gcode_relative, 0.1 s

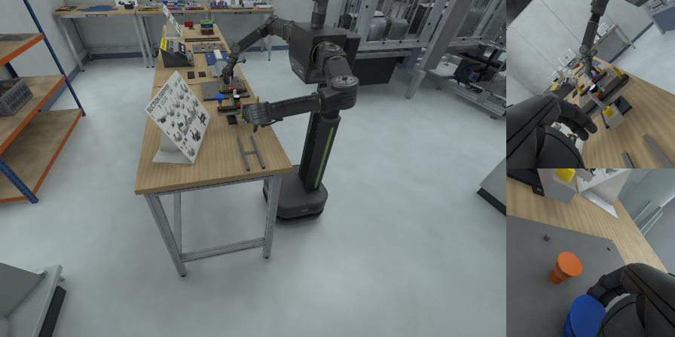R 423 -438 929, 0 0 -100, 77 64 0, 33, tips 13 16 104, 20 62 105, 6 61 105, -8 35 48, -18 35 43. L 445 354 1070, -1 -34 -94, -1 94 -34, 52, tips 13 -7 105, 20 -71 106, 6 -72 105, -9 -34 55, -18 -33 50. Base. Camera 655 1177 1595, -19 -71 -67, -97 23 2

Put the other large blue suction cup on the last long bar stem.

T1 G91 G1 X0.1 Y-0.2 Z2.7 A0.0 B0.0 C0.0 S17.8
T2 G91 G1 X0.0 Y0.0 Z0.0 A0.0 B0.0 C0.0 S52.1
